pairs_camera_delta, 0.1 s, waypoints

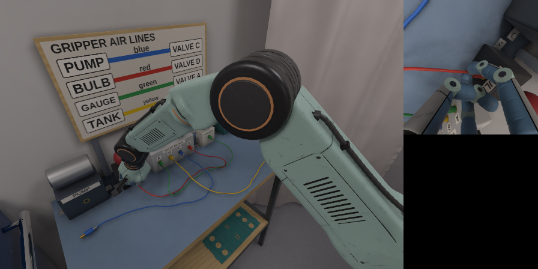R -240 166 690, -26 57 78, -60 -73 33, 15, tips 0 28 101, 9 -3 145, -8 -3 145. Base. Camera 564, -3 -83 -55

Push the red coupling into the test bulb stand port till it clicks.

position x=+2 y=+1 z=-1 rotation rx=+0.1 ry=+0.0 rz=+0.0 grip=-15 thumb thumb_x=+0 thumb_y=+0 thumb_z=+1 index index_x=-13 index_y=+1 index_z=-6 middle middle_x=+13 middle_y=-1 middle_z=-6 | base forward=+0 left=+0 turn_left=+0.0
